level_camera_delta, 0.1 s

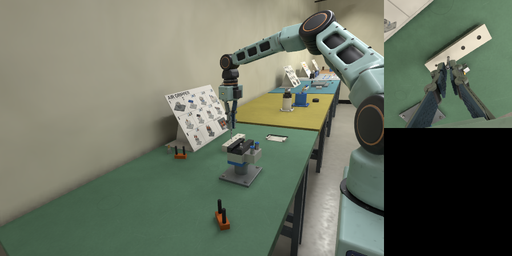R 161 286 926, -1 100 0, 82 1 57, 9. Base. Camera 400, -2 30 95, 100 8 0

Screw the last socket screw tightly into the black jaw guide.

R501491500500500500491 B500500500
